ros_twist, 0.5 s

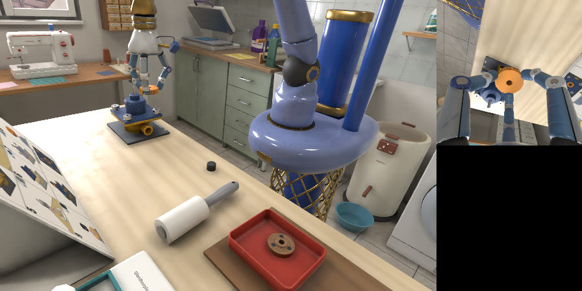R 461 -222 189, 0 0 -100, 99 -12 0, 45, tips 0 -30 146, 28 15 146, -25 14 146. Base. Camera 801 448 410, -60 -64 -48, -75 65 6

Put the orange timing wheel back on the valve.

twist: {linear: {x: -0.017, y: -0.164, z: 0.003}, angular: {x: 0.00, y: 0.00, z: 0.00}}
gripper: {position: 0.030}
thumb: {thumb_x: 0.000, thumb_y: 0.000, thumb_z: 0.000}
index: {index_x: 0.000, index_y: 0.000, index_z: 0.000}
middle: {middle_x: 0.000, middle_y: 0.000, middle_z: 0.000}
cmd_vel: {linear: {x: 0.000, y: 0.000}, angular: {z: 0.000}}
